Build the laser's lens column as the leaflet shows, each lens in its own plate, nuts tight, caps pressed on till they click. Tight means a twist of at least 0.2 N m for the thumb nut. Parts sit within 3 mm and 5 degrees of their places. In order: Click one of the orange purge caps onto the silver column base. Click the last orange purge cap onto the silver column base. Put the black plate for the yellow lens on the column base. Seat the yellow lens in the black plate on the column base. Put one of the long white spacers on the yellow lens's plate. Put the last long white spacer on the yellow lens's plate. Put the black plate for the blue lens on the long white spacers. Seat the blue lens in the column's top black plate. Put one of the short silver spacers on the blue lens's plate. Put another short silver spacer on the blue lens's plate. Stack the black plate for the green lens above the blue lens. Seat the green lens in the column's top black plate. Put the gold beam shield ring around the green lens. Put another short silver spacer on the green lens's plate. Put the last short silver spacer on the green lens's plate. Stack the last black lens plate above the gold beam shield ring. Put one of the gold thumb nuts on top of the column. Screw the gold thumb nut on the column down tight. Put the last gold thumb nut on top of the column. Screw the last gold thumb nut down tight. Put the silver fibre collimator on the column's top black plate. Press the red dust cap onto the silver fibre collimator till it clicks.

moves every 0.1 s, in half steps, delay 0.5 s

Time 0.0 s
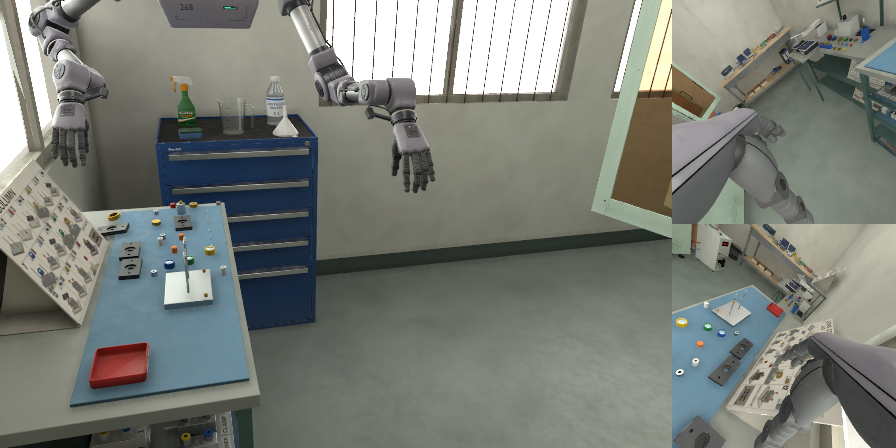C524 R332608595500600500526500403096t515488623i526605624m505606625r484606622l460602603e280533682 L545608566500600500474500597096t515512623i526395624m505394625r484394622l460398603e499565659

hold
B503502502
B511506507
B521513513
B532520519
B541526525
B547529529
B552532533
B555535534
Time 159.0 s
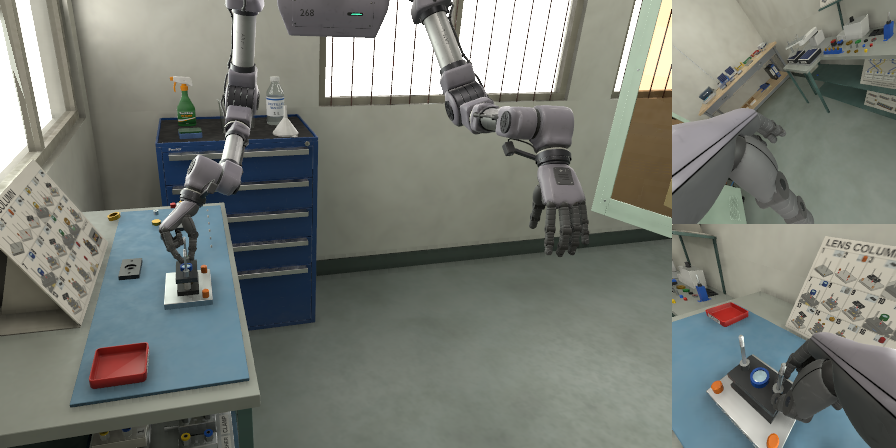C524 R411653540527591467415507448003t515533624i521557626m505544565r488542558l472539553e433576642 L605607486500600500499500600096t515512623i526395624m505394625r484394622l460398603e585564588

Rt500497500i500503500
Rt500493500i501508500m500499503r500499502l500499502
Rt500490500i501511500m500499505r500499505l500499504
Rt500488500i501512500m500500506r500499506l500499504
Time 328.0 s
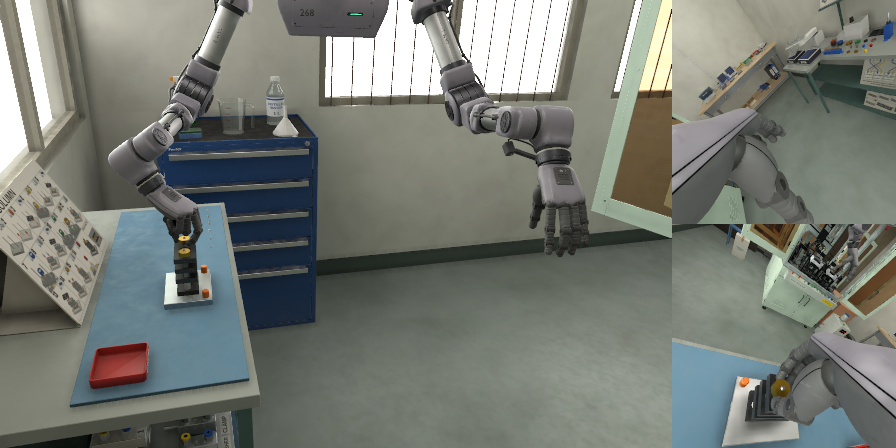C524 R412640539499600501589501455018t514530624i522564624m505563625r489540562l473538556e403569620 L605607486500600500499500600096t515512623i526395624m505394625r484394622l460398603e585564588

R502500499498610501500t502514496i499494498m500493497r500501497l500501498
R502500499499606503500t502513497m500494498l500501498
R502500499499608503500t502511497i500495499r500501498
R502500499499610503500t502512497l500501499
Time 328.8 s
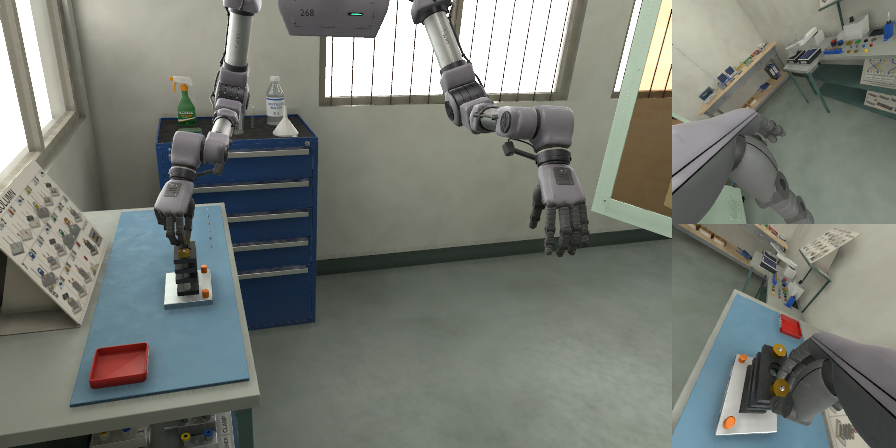C524 R412640539502600501464501407019t515529624i522564625m505562625r488542556l472539552e431576640 L605607486500600500499500600096t515512623i526395624m505394625r484394622l460398603e585564588

R499500498501606502500t502510497
R500500500503608501500
R500500500503608501500i500497499
R499500498503608501500t502513497i500496499m500495498
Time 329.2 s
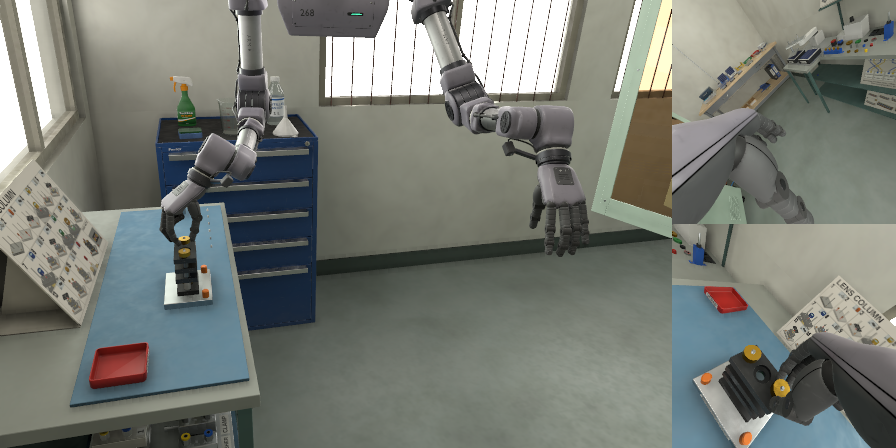C524 R412640539501600499408501460020t515529624i522564625m505562625r488543556l472540551e446578629 L606607486500600500499500600096t515512623i526395624m505394625r484394622l460398603e585564588

R500500500503606501500t502515496i500495498m500494497
R500498500504602500500t502517495i500494498m500493497
R500498500504564500500
R500498500503524501500t502518495i499493498m500492497
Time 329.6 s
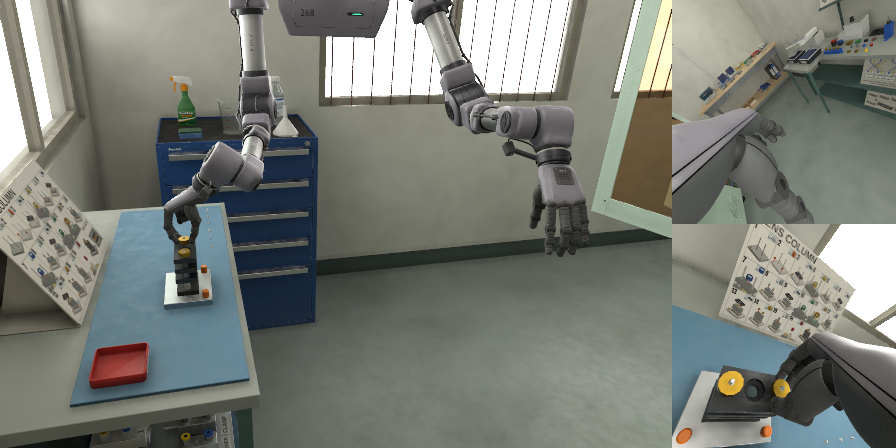C524 R412640539501600498407501536020t515528624i522564625m505562625r488543556l472540551e448577610 L605607486500600500499500600096t515512623i526395624m505394625r484394622l460398603e585564588

Rt503518495i499492498m500491497
hold
R498500501502498499500t502514496i500494498m500493497
R498500501502490499500t500505499i500498499m500498499
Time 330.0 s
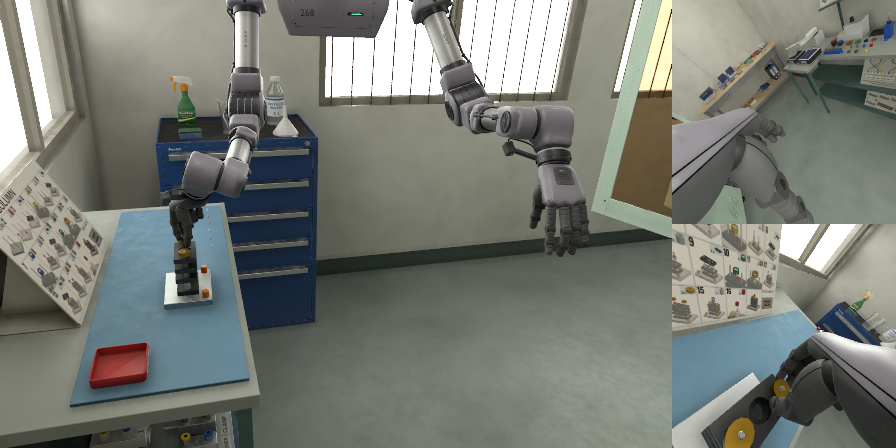C524 R412640539500600499448501586019t515529624i522564625m505562625r488543556l472540551e443574594 L605607486500600500499500600096t515512623i526395624m505394625r484394622l460398603e585564588

R500500500500474500500t499500500i500501500m500501500
R500500500500440500500t500499500
R500498500500408500500i500501500m500501500
R500498500500394500500t500499500i500501500m500501500
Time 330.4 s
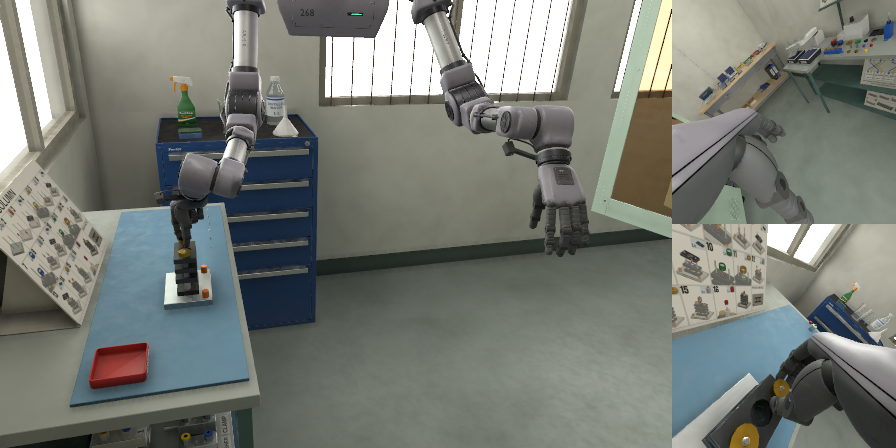C524 R412640539500600500449500586019t515529624i522564625m505562625r488543556l472540551e443573594 L605607486500600500499500600096t515512623i526395624m505394625r484394622l460398603e585564588

R500498500498392501500t500498500i500503500m500503500
R500498500497392499500t500494499i501507500m500508499r500499503l500499502
R501498502497390499500t500495500i501506501r500499505l500499504
R500496500497390499500t500497500i500503500m500505500r500499505l500499504
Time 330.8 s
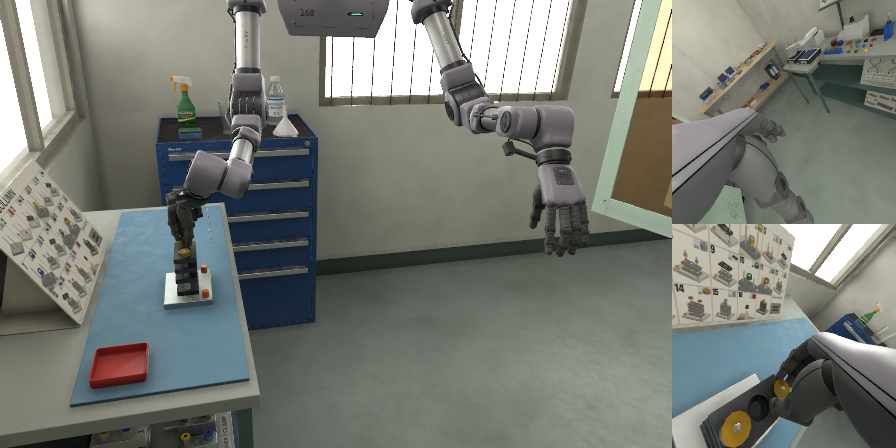C524 R412640539500600500414500551023t515527624i522566625m505564626r488543556l472540551e447576602 L605607486500600500499500600096t515512623i526395624m505394625r484394622l460398603e585564588

R502498499497390499500r500499505l500499505
R502498499497390499500r500499505l500499504
R500496500497390499500r500499504l500499504
R498496501497392499500r500499503
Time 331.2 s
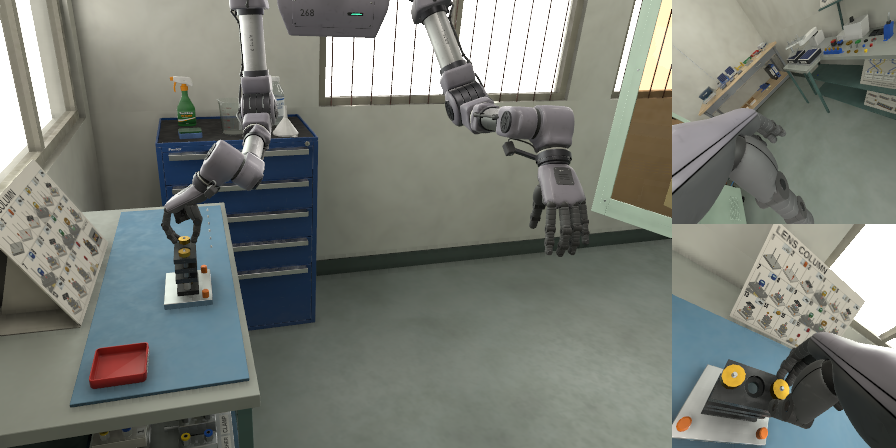C524 R412639539501600501403501474035t515522624i523572625m505571625r488542559l472539553e448578623 L605607486500600500499500600096t515512623i526395624m505394625r484394622l460398603e585564588

R499498498499390498500i500501500
R500500500498390497500
R502498499498390497500
R500498500501390497500
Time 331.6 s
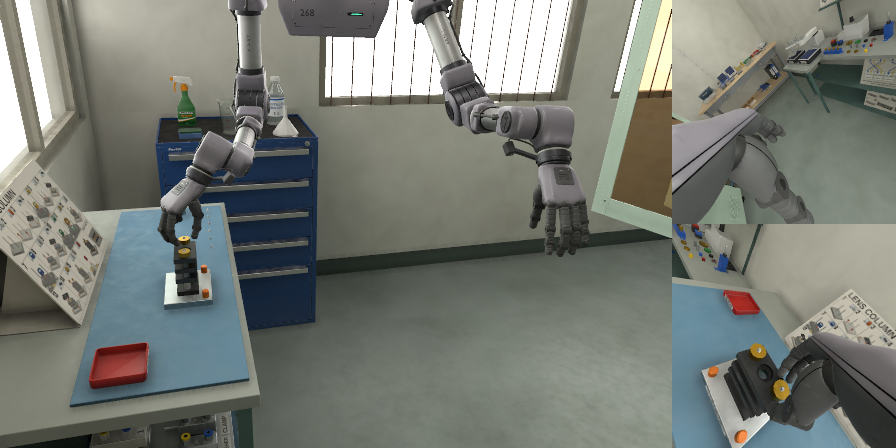C524 R413639539500600501450501413035t515522624i523571625m505572625r489541565l473538558e438577638 L605607486500600500499500600096t515512623i526395624m505394625r484394622l460398603e585564588

R501498497501388497500
R501500497501392494500
R500500500501390494500
R502498499502390496500
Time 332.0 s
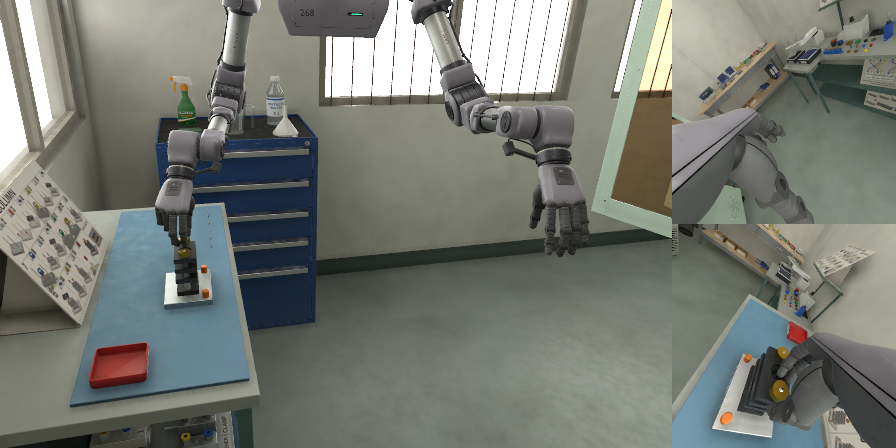C524 R413639539499600500517501402036t515522624i523572625m505572625r489540566l473538559e418573641 L605607486500600500499500600096t515512623i526395624m505394625r484394622l460398603e585564588

R502500499501390497500
R502500499502392496500
R500500500503390498500
R502500499502388499500
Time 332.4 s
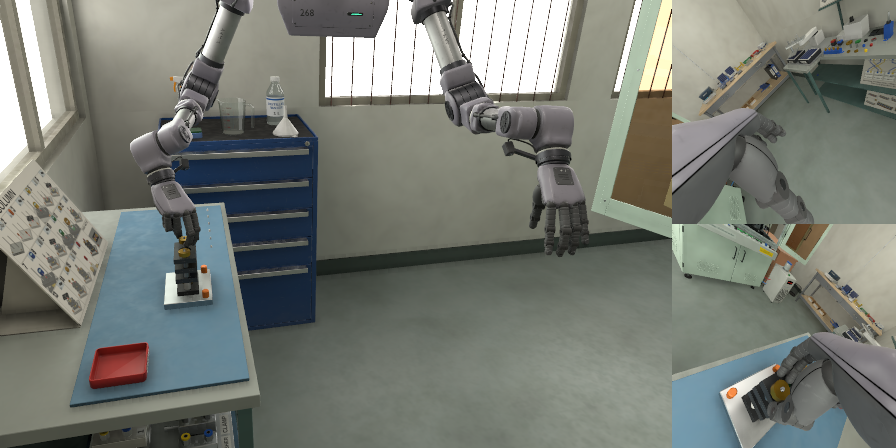C524 R412640539499600500583501444036t515522624i523572625m505572625r489540566l473538559e403569627 L605607486500600500499500600096t515512623i526395624m505394625r484394622l460398603e585564588

R504500500502396499500
R504498500504436500500
R502498499506474501500
R498498501
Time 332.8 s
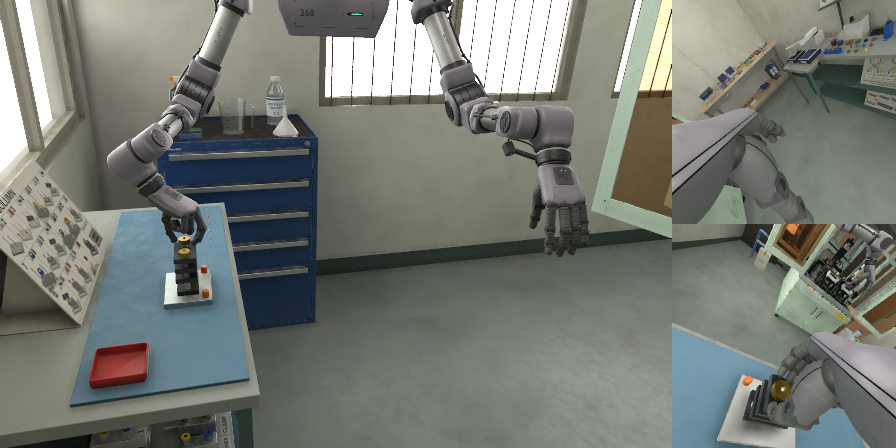C524 R412640539499600499595501530036t515522624i523572625m505572625r489540566l473538559e409570605 L605607486500600500499500600096t515512623i526395624m505394625r484394622l460398603e585564588

hold
R502500499500502500500t500502500i500499500m500498500
R500500500500506500500t500505500i500496500m500495500
R500500500500510500500i499493500m500495500
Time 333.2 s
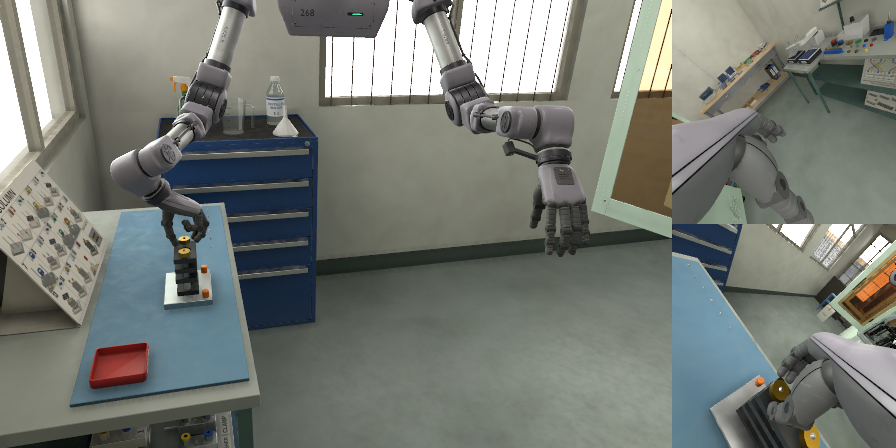C524 R412640539500600500576500565036t515522624i523572625m505572625r489540566l473538559e418569593 L605607486500600500499500600096t515512623i526395624m505394625r484394622l460398603e585564588

R500500500500514500500t500504500i500496500m500495500
R500500500500516500500t500499500i500496500m500495500
R498500501500516500500t500501500i500501500m500499500
R500500500500524500500t501509498i500497499m500497498r500500499
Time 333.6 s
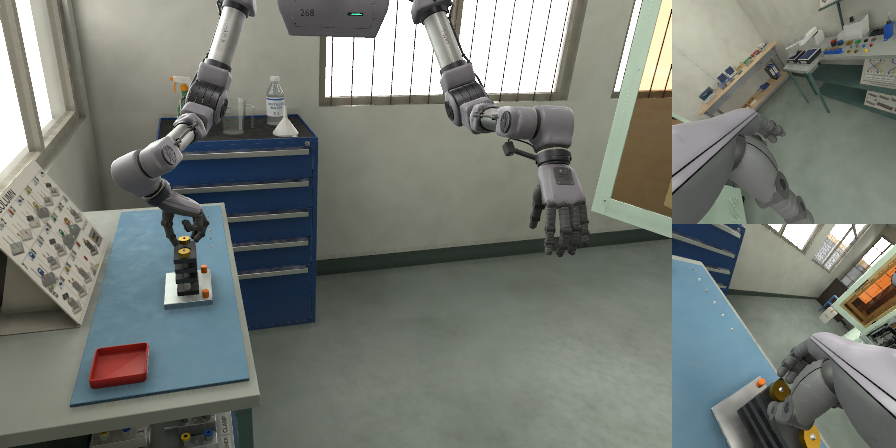C524 R413640539500600501578500562030t515524624i523570625m505569625r489540566l473538559e418569593 L605607486500600500499500600096t515512623i526395624m505394625r484394622l460398603e585564588

R500500500500556500500t502522494i499491498m500492496r500500497l500500498
R500500500498588501500t503533487i499484495m500486493
R500502504499606498500t504533486i499484495m500487494r500500497l500500497
R502500503499608498500i499483494m500487495r500500497
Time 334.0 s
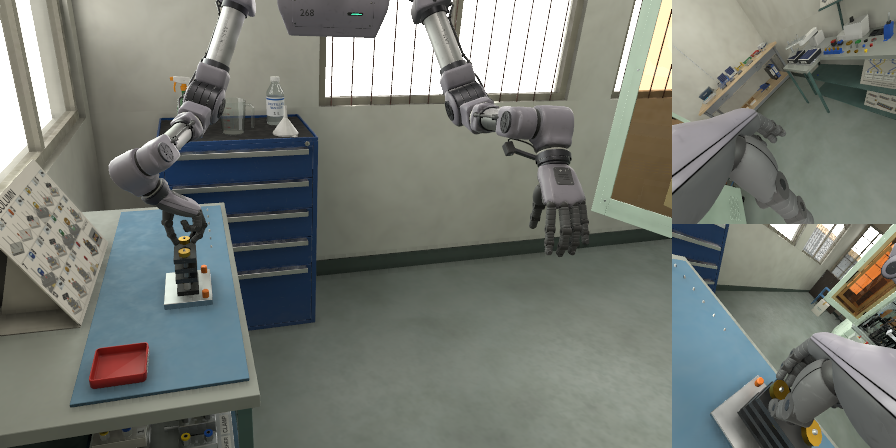C524 R413640539500600500585500553025t515525624i522566625m505564625r489540566l473538559e416569595 L605607486500600500499500600096t515512623i526395624m505394625r484394622l460398603e585564588

R504500502499606498500t507530488i499484495l500500498
R504500502499606498500t507527490i499486495m500489496r500500497l500500498
R504502502497610499500t507524492i499488497m500491497r500501497l500500498
R504502502497610499500t506520493i499491497m500494497l500501498
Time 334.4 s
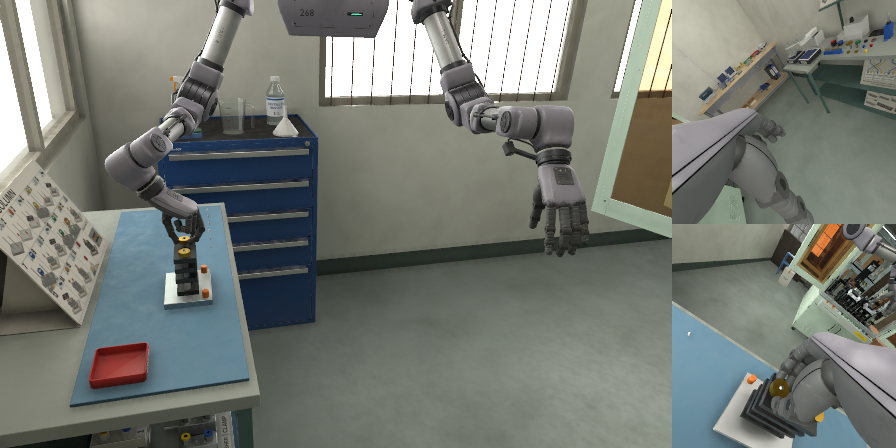C524 R412640539499600501600501492017t512530623i522564625m505561623r489540563l473538557e407570609 L605607486500600500499500600096t515512623i526395624m505394625r484394622l460398603e585564588

R504502502497608499500t505516495i499492498m500496499r500501497l500501498
R506502501498608501500t504513496i499494498m500497499r500501498l500501498
R506502501498608501500t503511497m500498499l500501498
R504502500498610501500t503512497i499493498m500497499r500501499
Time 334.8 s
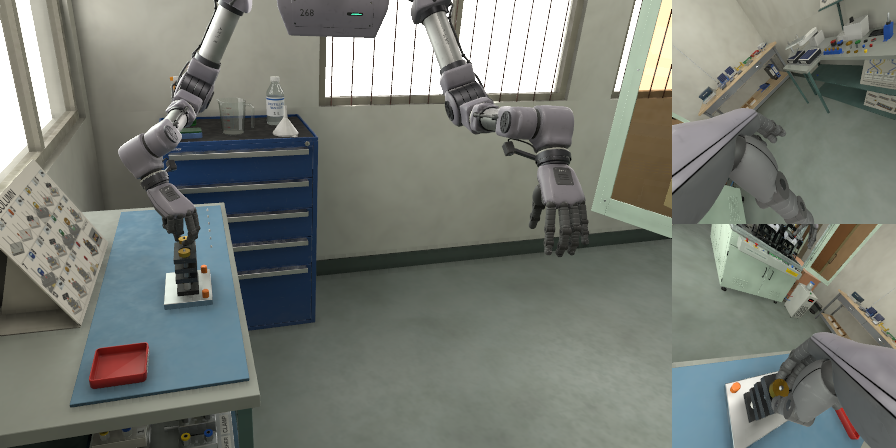C524 R412640539500600501565501424018t514529624i522564625m505561624r488541559l473538554e404569630 L605607486500600500499500600096t515512623i526395624m505394625r484394622l460398603e585564588

R504502500499610503500t503514497i499492498m500496499r500501499l500501499
R505502497501606502500t503517495i499491497m500495498
R505502497501606502500t503519494i499490497m500494498
R503502498499608503500t504518495
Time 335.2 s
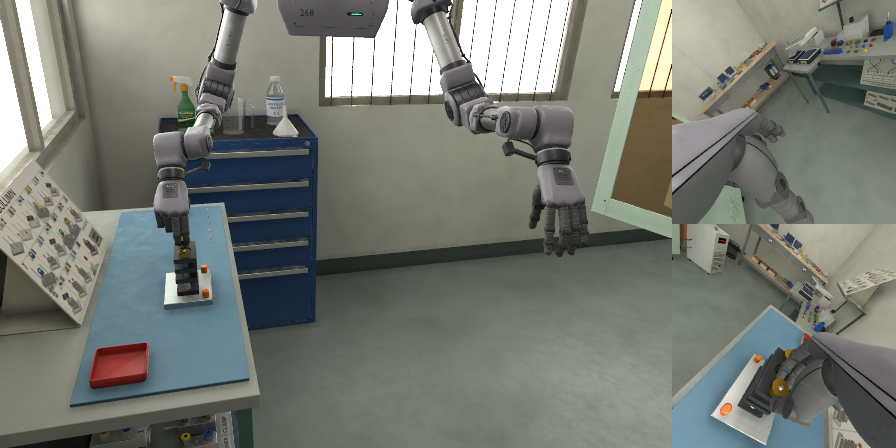C524 R412640539501600501503501400019t515529624i522565625m505561624r488542557l472539552e421574641 L605607486500600500499500600096t515512623i526395624m505394625r484394622l460398603e585564588

R503500498499610503500i499491498m500495498
R502500496501610502500
R502500496501610502500t504517495
R501500497501608502500t504516495i499492497m500496498
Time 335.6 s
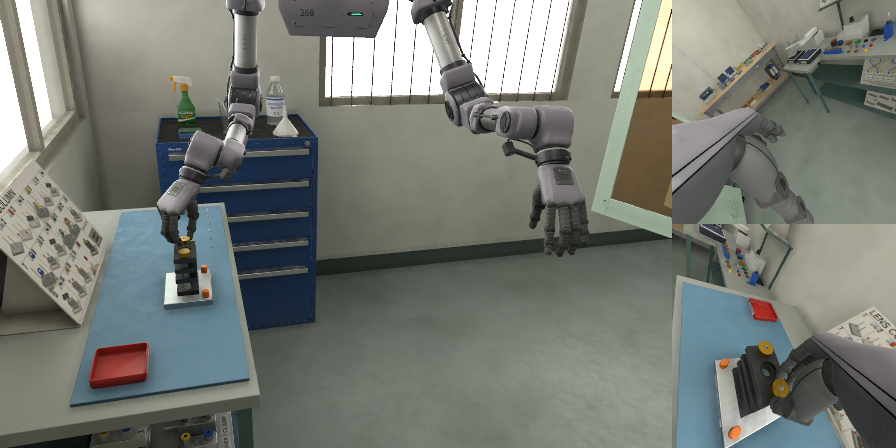C524 R412640539502600500431501427019t514529624i522564625m505561624r488543556l472540551e440577636 L605607486500600500499500600096t515512623i526395624m505394625r484394622l460398603e585564588

R500500496503608501500t504515496m500496499
R500500496503606501500t504514496i499492498m500497499
R500500496503608501500t504515496m500496499
R499500498503600501500t504516495i499491498m500495498
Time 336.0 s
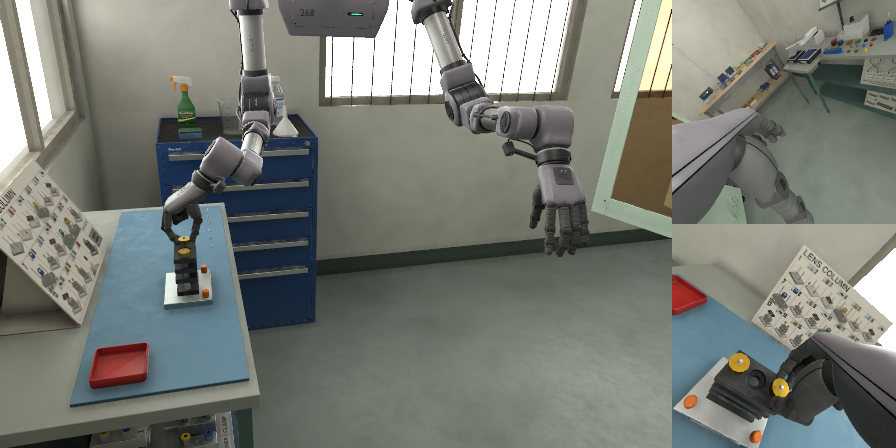C524 R412640539501600499400501498019t515529624i522564625m505561624r488543556l472540551e448578620 L605607486500600500499500600096t515512623i526395624m505394625r484394622l460398603e585564588

R497498499503564501500
R497500499503526501500t504515495
R497500499502506499500
Rt504514496i499492497m500496498
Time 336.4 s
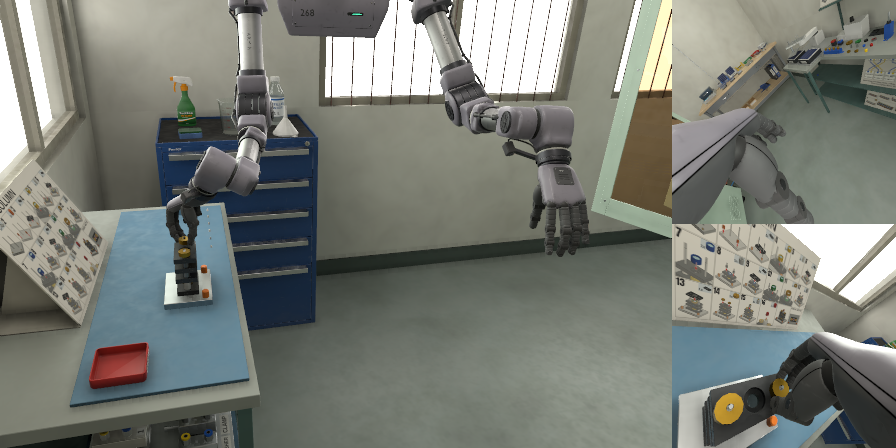C524 R413640539500600498428501569019t515529624i522565625m505561624r488543556l472540551e446575600 L606607486500600500499500600096t515512623i526395624m505394625r484394622l460398603e585564588

hold
Rt503512497i499493498m500497499
Rt501504499i500498500m500499500
Rt500499500i500500501m500501500
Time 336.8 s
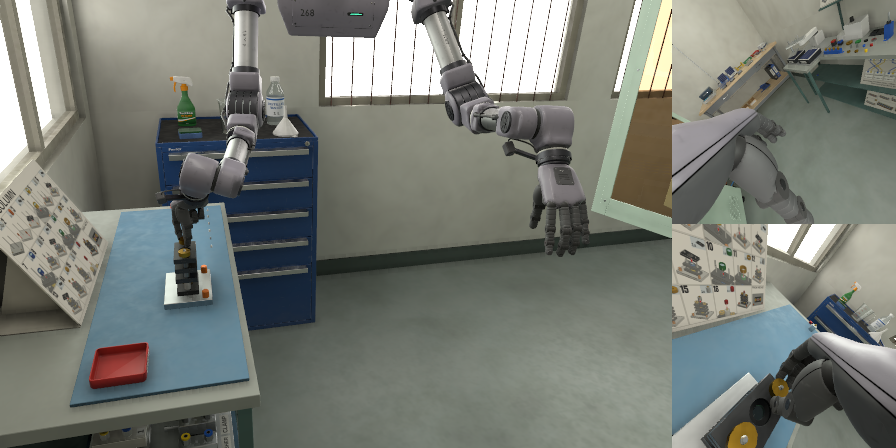C524 R413640539500600500450500587019t515529624i522564625m505561624r488543556l472540551e443573594 L606607486500600500499500600096t515512623i526395624m505394625r484394622l460398603e585564588

Ri500501500
Rt500499500i500501500m500501500
Ri500501500m500501500
Rt500498500i500503500m500503500
Rt501494500i501505500m500509500r500499503l500499502
Rt501494500m500510501r500499505l501498505
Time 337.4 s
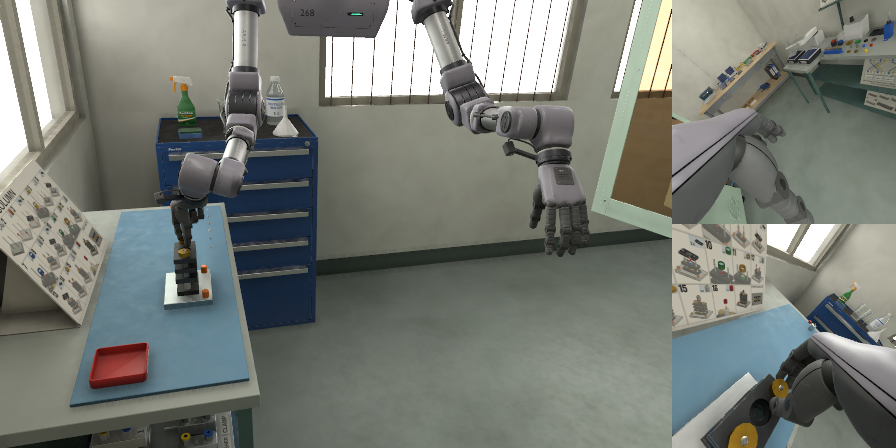C524 R413640539500600500450500587023t515527624i522566625m505562624r488543556l472540551e443573594 L605607486500600500499500600096t515512623i526395624m505394625r484394622l460398603e585564588

Rt500497500i500503500m500506501r500499505l501498506
Ri500502500r500499506l500499505
Rr500499505l500499504
Rr500499504
Rr500499503
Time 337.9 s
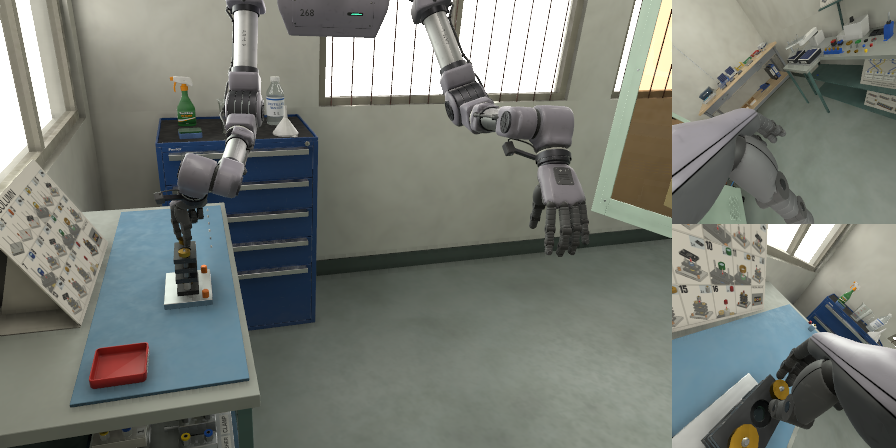C524 R412640539500600500450500587035t515521624i523571625m505572625r488542559l473539554e443573594 L605607486500600500499500600096t515512623i526395624m505394625r484394622l460398603e585564588

hold
R500500500500492500500
R500500500500458500500
R500502500500420500500
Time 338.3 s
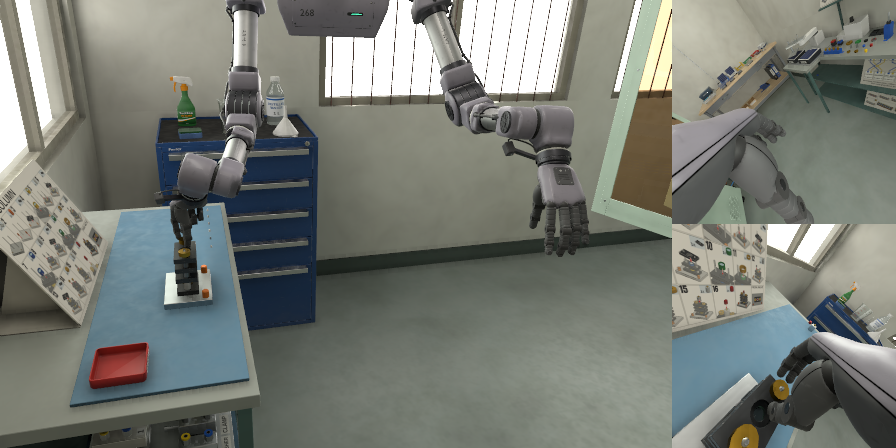C524 R412640539500600500450500587036t515521624i523572625m505572625r489541565l473537559e443573594 L605607486500600500499500600096t515512623i526395624m505394625r484394622l460398603e585564588

R501502502500400500500
R500498500498394501500
R499496498498396501500
R500498500498392501500
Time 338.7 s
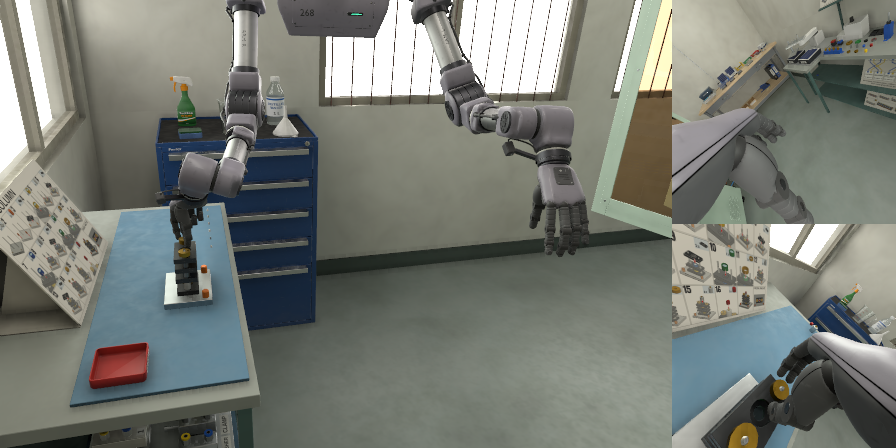C524 R412640539500600500434500575036t515521624i523572625m505572625r489540566l473537559e444574596 L605607486500600500499500600096t515512623i526395624m505394625r484394622l460398603e585564588

R500498500498396501500
R500498500498394501500
R500496500497394499500
R500496500497396499500
